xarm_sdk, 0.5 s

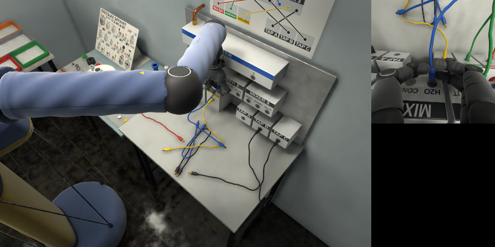R 906 -340 1013, 13 2 -99, -13 99 0, 5, tips 0 -17 159, 15 6 160, -15 15 160. Base. Camera 255 -969 1961, 35 49 -80, 76 -64 -6
arm.set_servo_cartesian([905.7, -340.3, 1012.6, 180.0, 7.6, -172.7])
arm.set_gripper_position(30)
arm.move_thumb(0.0, -17.3, 158.7)
arm.move_index(15.2, 6.4, 159.7)
arm.move_middle(-15.2, 14.8, 159.5)
base.move(0.0, 0.0, 0.0)

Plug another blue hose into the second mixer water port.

arm.set_servo_cartesian([911.8, -338.7, 1015.5, 180.0, 7.5, -172.6])
arm.set_gripper_position(0)
arm.move_thumb(0.0, -4.7, 151.8)
arm.move_index(15.2, -2.9, 154.8)
arm.move_middle(-15.2, 6.0, 155.5)
